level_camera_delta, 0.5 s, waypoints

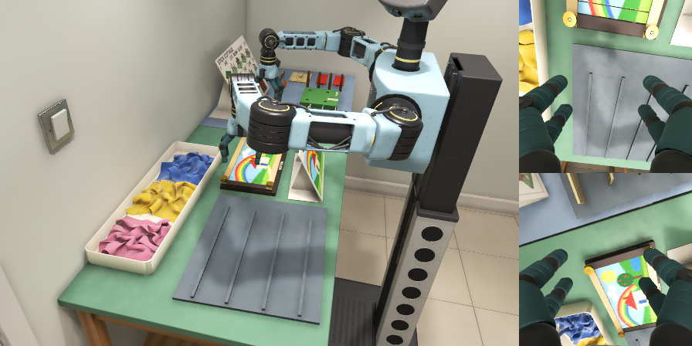R 42 617 1461, -1 100 -1, 87 0 -49, 80, tips 18 -48 131, 19 48 131, -19 48 131, -19 -48 131. L -38 617 1009, -1 100 0, 100 1 -6, 80, tips 19 48 131, 19 -48 131, -19 -48 131, -19 48 131. Base. Camera 798, 1 56 83, 100 -2 0

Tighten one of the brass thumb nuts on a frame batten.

R507496504501489499501t500500500i500500500m500500500r500500500 L504495495500489499501t500500500i500500500m500500500r500500500 B500500500
